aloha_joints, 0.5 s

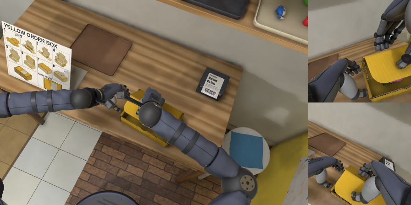R joints 85 22 -83 100 54 -77 88, 564 27 988, -4 26 -96, 100 -5 -6, 56, tips 15 11 124, 21 82 125, 4 82 125, -13 83 122, -27 85 109. L joints 75 50 -89 108 49 -44 77, 574 115 908, 2 -42 -91, -100 5 -5, 53, tips 15 -13 125, 21 -80 126, 4 -81 125, -13 -81 122, -27 -84 109. Torso joints 677. Base. Camera 231 -85 1812, 40 8 -91, 36 -93 8
[1.302, 0.877, -1.553, 1.880, 0.849, -0.769, 1.342, 0.55, 0.015, -0.013, 0.125, 0.021, -0.080, 0.126, 0.004, -0.081, 0.125, -0.013, -0.081, 0.122, -0.027, -0.084, 0.109, 1.476, 0.385, -1.454, 1.748, 0.944, -1.350, 1.533, 0.58, 0.015, 0.011, 0.124, 0.021, 0.082, 0.125, 0.004, 0.082, 0.125, -0.013, 0.083, 0.122, -0.027, 0.085, 0.109, 0.677, 0.000, 0.000, 0.000]

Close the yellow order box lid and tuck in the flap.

[1.300, 0.778, -1.586, 1.800, 0.866, -0.825, 1.289, 0.58, 0.015, -0.011, 0.125, 0.021, -0.082, 0.126, 0.004, -0.082, 0.125, -0.013, -0.083, 0.122, -0.027, -0.085, 0.109, 1.473, 0.386, -1.455, 1.740, 0.944, -1.343, 1.526, 0.56, 0.015, 0.013, 0.125, 0.021, 0.082, 0.125, 0.004, 0.081, 0.125, -0.013, 0.083, 0.122, -0.027, 0.085, 0.109, 0.677, 0.000, 0.000, 0.000]
